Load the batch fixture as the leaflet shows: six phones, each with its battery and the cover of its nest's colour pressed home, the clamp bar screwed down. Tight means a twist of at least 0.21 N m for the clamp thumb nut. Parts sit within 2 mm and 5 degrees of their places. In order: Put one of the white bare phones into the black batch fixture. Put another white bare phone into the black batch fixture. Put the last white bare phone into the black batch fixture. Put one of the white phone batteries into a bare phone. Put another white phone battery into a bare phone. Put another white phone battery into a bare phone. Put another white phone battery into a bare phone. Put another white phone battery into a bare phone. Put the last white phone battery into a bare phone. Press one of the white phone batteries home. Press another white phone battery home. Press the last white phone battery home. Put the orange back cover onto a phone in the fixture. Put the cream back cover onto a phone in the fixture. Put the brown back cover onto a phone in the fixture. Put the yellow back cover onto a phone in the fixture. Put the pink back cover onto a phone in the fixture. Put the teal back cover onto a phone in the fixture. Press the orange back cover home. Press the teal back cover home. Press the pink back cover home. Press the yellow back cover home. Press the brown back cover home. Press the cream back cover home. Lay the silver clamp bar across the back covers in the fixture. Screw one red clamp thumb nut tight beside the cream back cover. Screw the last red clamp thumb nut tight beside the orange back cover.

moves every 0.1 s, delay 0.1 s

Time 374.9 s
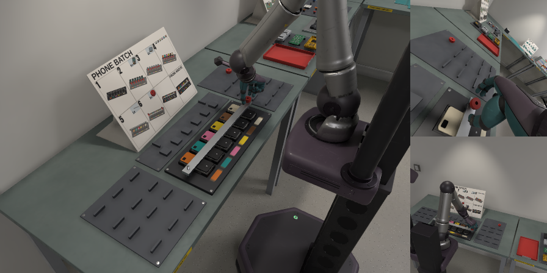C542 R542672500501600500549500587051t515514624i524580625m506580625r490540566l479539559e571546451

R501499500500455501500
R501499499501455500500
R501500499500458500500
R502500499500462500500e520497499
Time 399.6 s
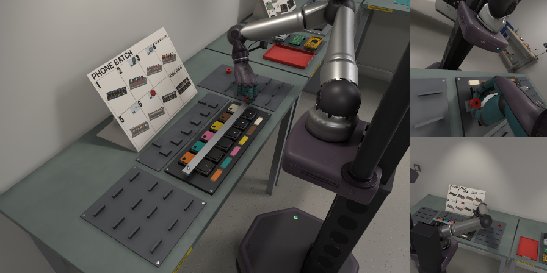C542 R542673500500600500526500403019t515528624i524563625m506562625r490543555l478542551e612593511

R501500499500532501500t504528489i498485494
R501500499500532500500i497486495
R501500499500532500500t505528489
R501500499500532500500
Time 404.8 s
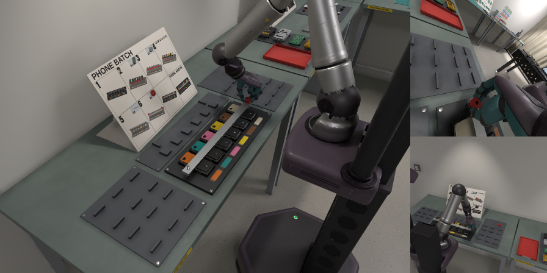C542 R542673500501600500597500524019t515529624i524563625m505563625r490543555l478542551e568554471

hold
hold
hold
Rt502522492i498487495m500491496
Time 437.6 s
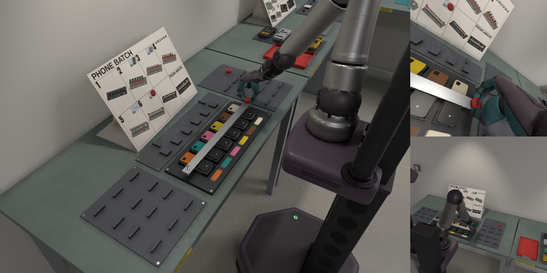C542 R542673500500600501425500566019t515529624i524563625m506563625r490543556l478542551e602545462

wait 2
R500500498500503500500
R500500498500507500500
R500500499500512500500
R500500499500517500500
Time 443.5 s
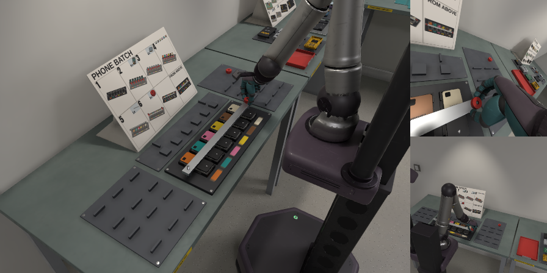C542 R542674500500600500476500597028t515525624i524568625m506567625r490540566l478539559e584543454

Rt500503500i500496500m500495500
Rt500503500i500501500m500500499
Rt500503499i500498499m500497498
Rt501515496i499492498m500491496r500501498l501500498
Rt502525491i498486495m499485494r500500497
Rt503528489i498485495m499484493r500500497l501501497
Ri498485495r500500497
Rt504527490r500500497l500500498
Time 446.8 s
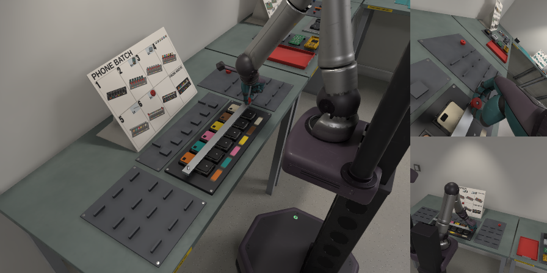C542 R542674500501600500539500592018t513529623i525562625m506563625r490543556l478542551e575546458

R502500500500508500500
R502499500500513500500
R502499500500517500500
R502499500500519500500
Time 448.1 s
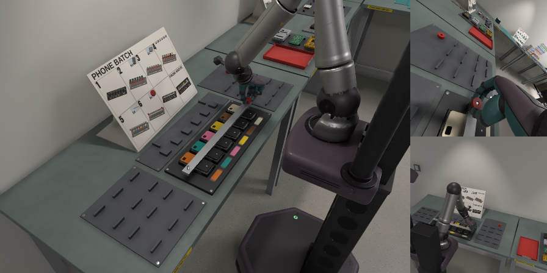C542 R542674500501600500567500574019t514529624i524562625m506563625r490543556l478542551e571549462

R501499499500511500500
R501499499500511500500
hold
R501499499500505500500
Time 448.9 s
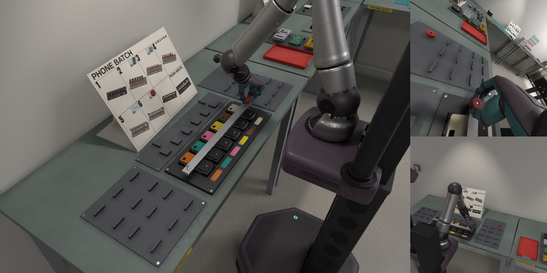C542 R542674500501600500576499565019t514529623i524562625m506564625r490543556l478542551e569550464

hold
R502499499500504500500
R501500499500507500500
R501500500500510500500
R501500500499512500500
R501499500499512500500
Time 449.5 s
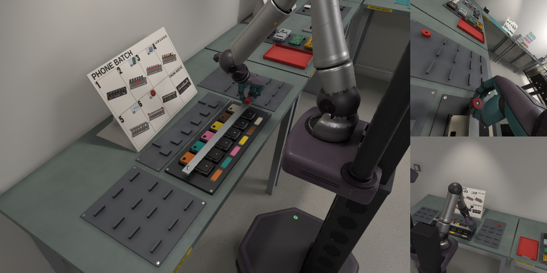C542 R542674501501600500580499560018t518530623i524562624m506564625r490543556l478542551e569550465

R502499498499511500500t504526489m499484493
R502499496500507500500t495518493m499482493
R500499495t490508498i499490497
Ri499489497m500485494
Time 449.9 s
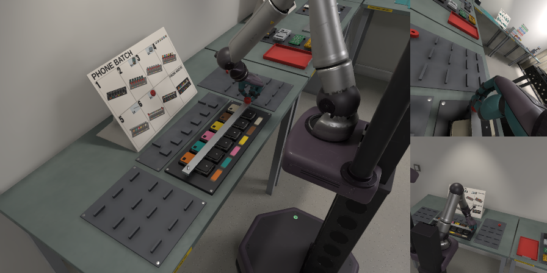C542 R543674502501600500586499550000t529550616i522557623m505560625r490543556l478542551e568552466

Rt490507498m500484493
Rt490509497i498488496m500483493
Ri498488495m500482492
Rt491510496i498487495
Ri498486495m501481491
Rt491511495
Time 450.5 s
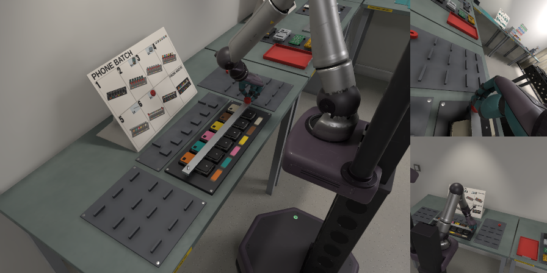C542 R543674502501600500587499550000t529551618i523556624m504559626r490543556l478542551e568551466

hold
hold
hold
R497501494499502501500
R497501494500505501500
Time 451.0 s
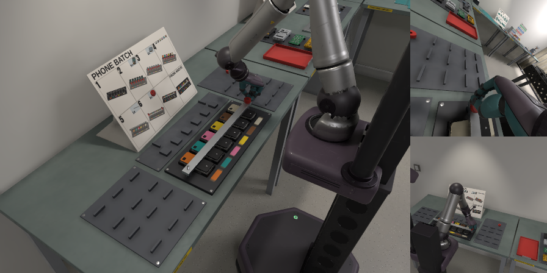C542 R543674502501600500587499549000t530551618i524556625m510559626r490543556l478542551e568551466

R497501494500509501500
R497501494500511501500
R497501495499510501500
R497501495499509501500
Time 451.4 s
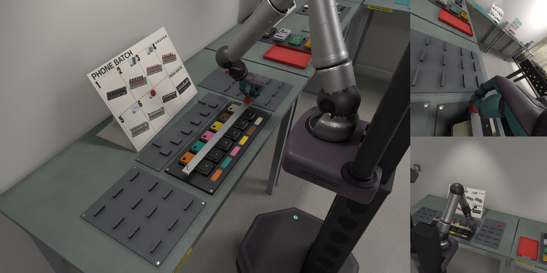C542 R543674502501600500592499540000t530551618i524556625m510559626r490543556l478542551e567552467

R496501495499506501500
hold
hold
hold
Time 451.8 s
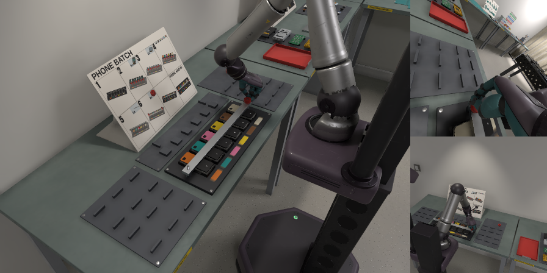C542 R543674502501600500594499534000t530551618i524556625m510559626r490543556l478542551e567553468

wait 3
R497499494t492507497i497489495m495484492r500500501
R497498494t490492503i499500499m496495496r500499504l501498503
R498496494t487474506i500511500m498509499r500498509l501498506
R498496494t487468507i501516501m500511499r500499506l501498507
Rt485465507i501515501m500515500r500500502
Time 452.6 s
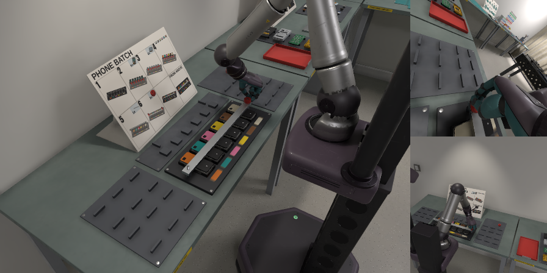C542 R543673502501600500594499533000t529550618i523559625m507561625r490541560l479540554e567553468

Rt483465505i500509500m499509500r500500502l500499503
R500504497500500500500t484473501m499504500r500499503
R500503500500502500500t496496500
R501503501500504500500t502507500
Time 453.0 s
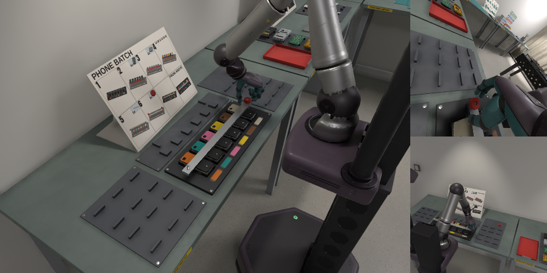C542 R542673500500600499594500534049t512510624i524574625m507575625r490541565l479539559e567552467

R500502500500504500500t504510500
R500501500500503500500t503507500
hold
hold
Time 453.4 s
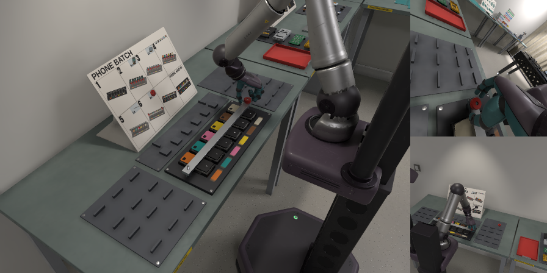C542 R542674500501600499595500530042t514518624i524575625m507575625r490540566l479539560e566553468

hold
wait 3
Rt500504500i500495500m500495500
hold
Rt500504500i500495500m500495500
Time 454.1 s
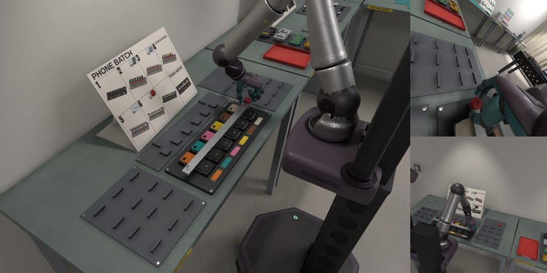C542 R542674500501600499596500529036t515521624i524572625m506572625r490540566l479539560e566553469

Rt500504500i500496500m500495500
Rt500504500i500496500m500495500
Rt500505500i500495500m500495500
Rt500505500i500495500m500495500
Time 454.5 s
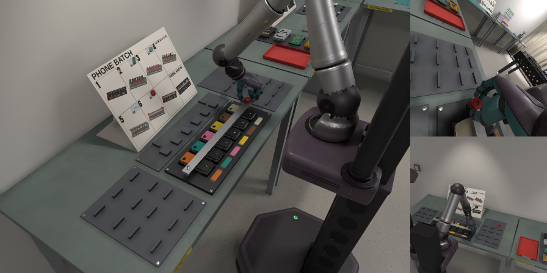C542 R542674500501600499596500529025t515526625i524567625m506566625r490540566l479539560e566553469

Rt500500499i500495500m500498500
Rt500506499i499498500m500497499
Rt501518495i498493498m499492497r500500498l500501498
Rt503529490i498488495m499487494r500500497l501500497
Rt503531487i498486494m499486493r500500497l501500497
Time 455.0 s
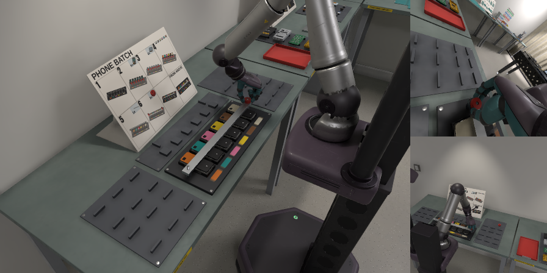C542 R542674500501600499596500529020t515528624i523564626m506563625r490540565l479539558e566553469

Rt504531488i498485495m500485493r500500497l501500497
Rr500500497
Rr500500497l500500498
Rr500500497l500500498
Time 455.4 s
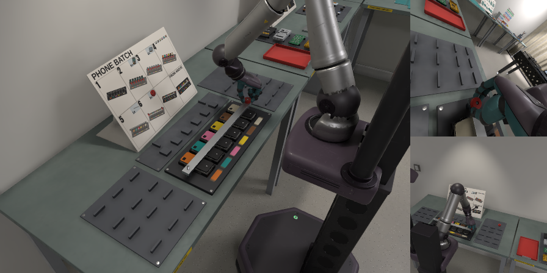C542 R542674500501600499596500529019t515529624i524563625m507563625r490540561l479539555e566553469

R501500500500502500500
R502500500500505500500r500501497l500501498
R502500500500507500500
R502500500500509500500
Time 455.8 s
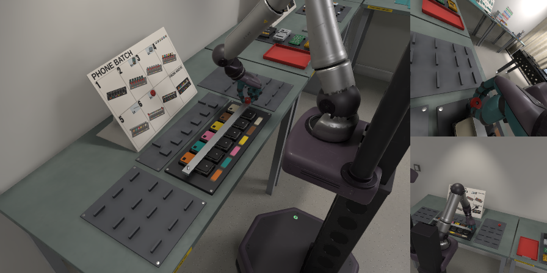C542 R542674500501600499596500527019t515529624i524563625m507563625r490540558l479540553e566553469

R502499499500508500500r500501499l500501499
hold
hold
Rr499501499l500501499
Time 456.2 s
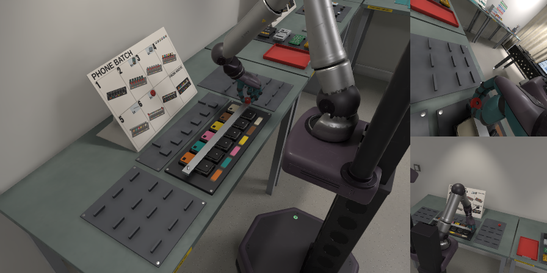C542 R542674500500600499598500519019t514529624i524562625m507563625r490541557l479541551e566554470

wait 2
R502500499500503500500t507531487r500501500
R502500499500506500500
R502500499500508500500
R502500499500510500500
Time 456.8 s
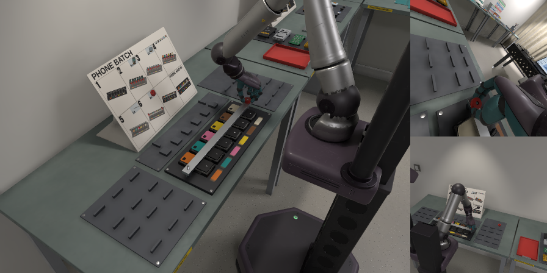C542 R542674500500600500599500516019t513529624i525562625m507563625r490543556l478542551e566554470

R502500499500510500500
R502500499500510500500
Rt510532488m498484493
hold
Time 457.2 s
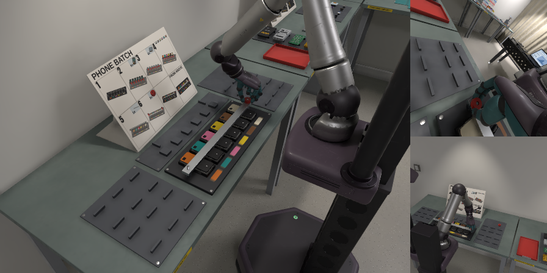C542 R542674500500600500600500506019t511529624i525562625m508564625r490543556l478542551e565555471

hold
hold
Rt512532487i497487495
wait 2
R502500498500504500500t513532487
R501500498500507500500
R501500498500509500500
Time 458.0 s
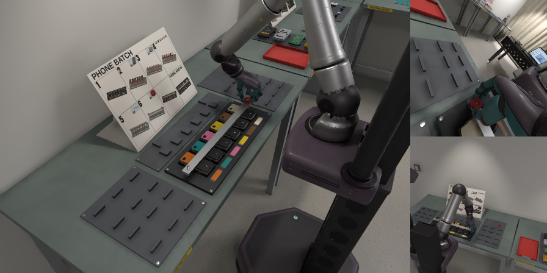C542 R542674500500600500600500503019t512529624i525561625m507563625r490543556l478542551e565555471

R501501498499510500500t514533487
R501500498499510500500
R501500498499510500500t515533486
R501500499500508500500t516532486i496485494
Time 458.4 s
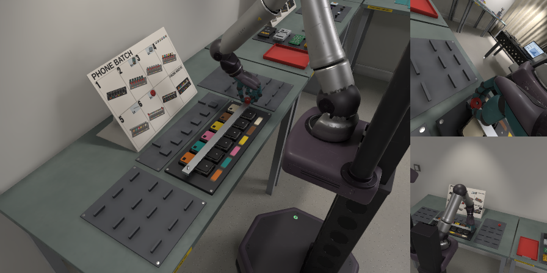C542 R542674500500600499600500493018t512529624i525563625m507562625r490543556l478542551e565556473

hold
hold
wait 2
Rt508517495i498491497m499493497
Rt500500501i500499500m500499500
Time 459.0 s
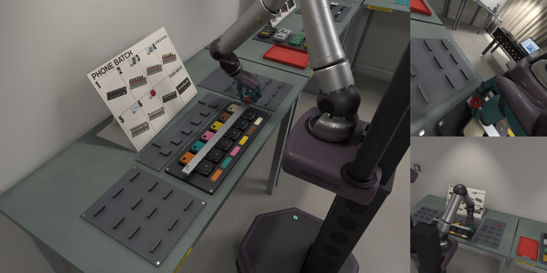C542 R542674500500600499599500488018t513529624i525563625m506562625r490543556l478542551e565556473

Rt500498500i500502500m500502500
Rt501497500i500505500m500504500
R501500500t503491499i500511500m500511500r500499502l500499501
Rt504489500i499510500m500513500r500497503l501497503
